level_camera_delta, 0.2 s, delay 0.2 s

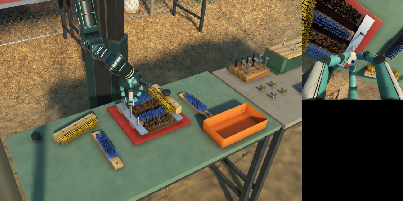R -58 905 1172, 0 100 0, -85 0 -53, 24, tips 0 -20 151, 18 10 151, -17 10 151. Base. Camera 1044, 2 61 79, 100 -4 0

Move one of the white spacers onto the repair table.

R500494500500500500485t500506497i491495496m509495496 B500500500
